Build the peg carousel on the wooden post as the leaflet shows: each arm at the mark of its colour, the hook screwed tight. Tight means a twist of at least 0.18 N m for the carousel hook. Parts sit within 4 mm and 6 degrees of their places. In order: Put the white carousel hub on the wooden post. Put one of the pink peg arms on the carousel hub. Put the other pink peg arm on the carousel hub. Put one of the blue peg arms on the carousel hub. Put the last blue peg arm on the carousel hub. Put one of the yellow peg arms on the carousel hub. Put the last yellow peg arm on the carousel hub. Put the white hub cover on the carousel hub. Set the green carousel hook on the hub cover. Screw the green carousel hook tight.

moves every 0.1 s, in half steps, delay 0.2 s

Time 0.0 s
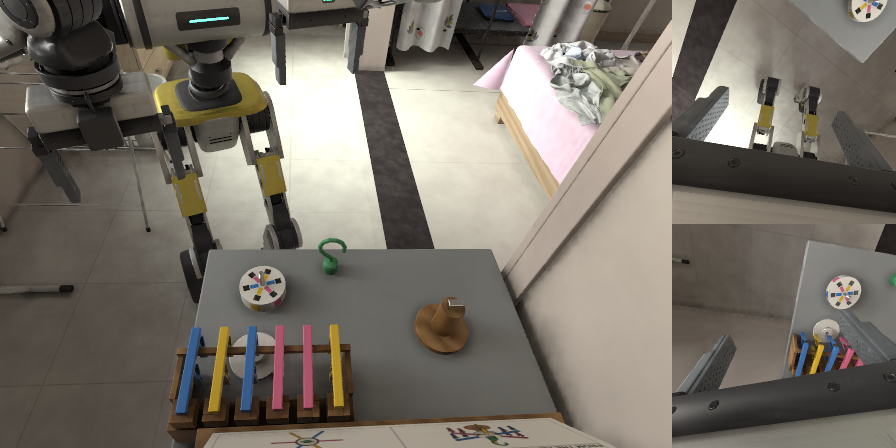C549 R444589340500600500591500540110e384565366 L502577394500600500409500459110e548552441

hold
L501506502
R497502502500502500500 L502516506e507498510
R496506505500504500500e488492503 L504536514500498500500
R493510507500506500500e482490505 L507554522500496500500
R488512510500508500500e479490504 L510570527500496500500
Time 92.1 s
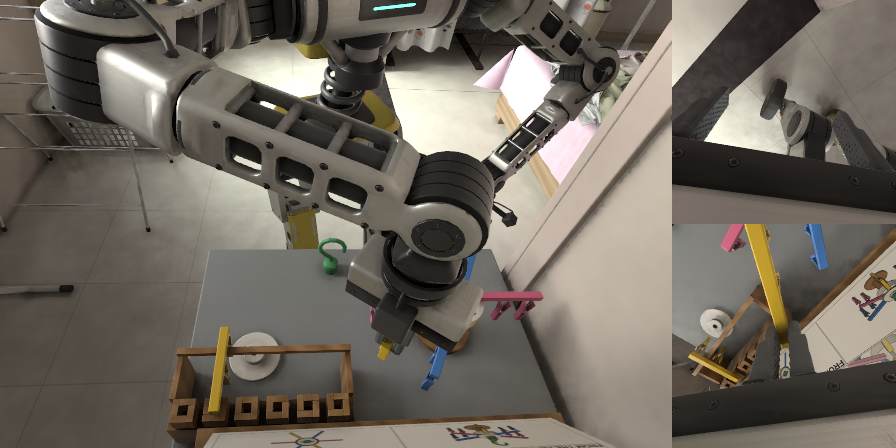C549 R525604298500600500581500441011e459542326 L597694410500600500423500436110e640589439

R525500512499538498500
R526500514500538500500e523488499
R529500515500538500500
R529500515500538500500
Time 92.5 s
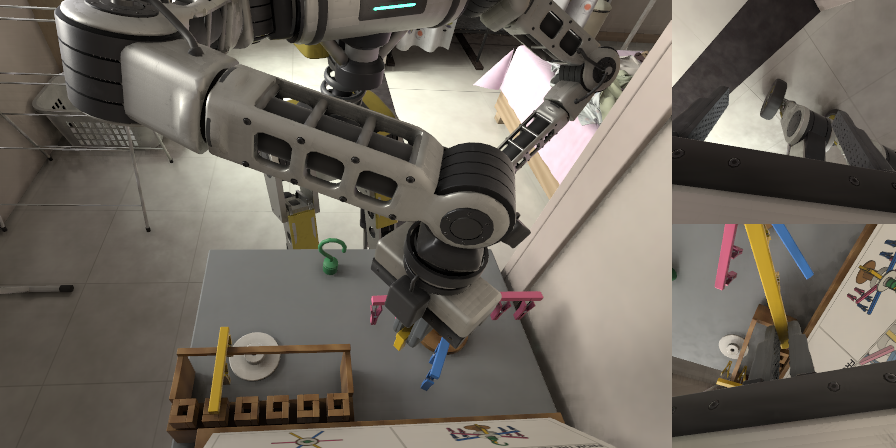C549 R530604300500600500564500423011e463541326 L597694410500600500423500436110e640589439

R526500514500538500500
R525500512502540499500
R527500511502540499500
R528500513500538500500
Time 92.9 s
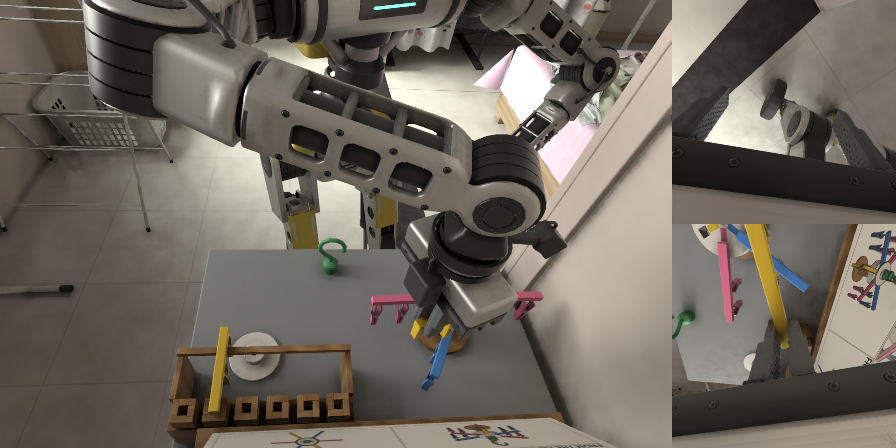C549 R536604303500600500536500407011e468539326 L597694410500600500423500436110e639589439

R526500514500538500500
R526498514500538500500
R525498512500538500500
R525500512500538500500
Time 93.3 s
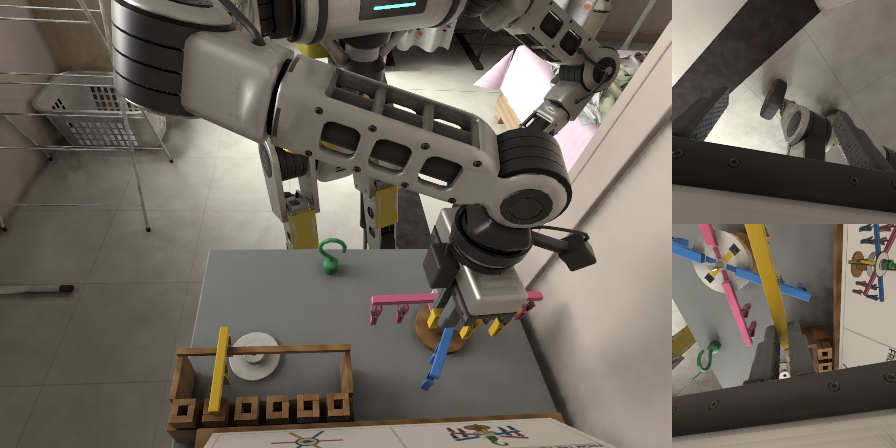C549 R542604306500600500507500400011e473539326 L597694410500600500423500436110e639589439

R525500512500538500500
R526498514500538500500
R526498514500538500500
R524500515500538500500
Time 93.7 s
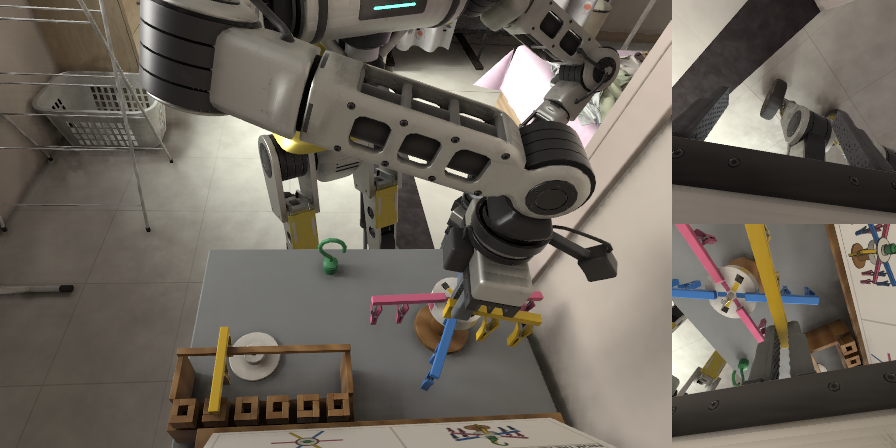C549 R548604309500600500479500402011e478538326 L597694410500600500423500436110e639589439

R526500514500538500500
R526500514500538500500e526490507
R528500513500538500500
R526500514500540500500
